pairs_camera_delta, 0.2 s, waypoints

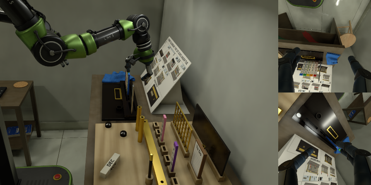R -10 -87 1061, -27 60 76, -78 -59 19, 64, tips 0 -38 145, 12 37 147, -12 49 147. L -383 -180 1238, 41 77 49, -14 -48 87, 126, tips 0 72 146, 12 -71 147, -12 -71 147. Base. Camera 1423, 7 -87 -48

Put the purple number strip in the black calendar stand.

R: position x=+25 y=+33 z=-75 rotation rx=+0.1 ry=-1.1 rz=+0.0 grip=-3 thumb thumb_x=+0 thumb_y=+0 thumb_z=+0 index index_x=+0 index_y=+0 index_z=+0 middle middle_x=+0 middle_y=-8 middle_z=+0 | L: position x=+0 y=+0 z=+0 grip=-1 thumb thumb_x=+0 thumb_y=+0 thumb_z=+0 index index_x=+0 index_y=+1 index_z=+0 middle middle_x=+0 middle_y=+0 middle_z=+1 | base forward=+0 left=+0 turn_left=+0.0
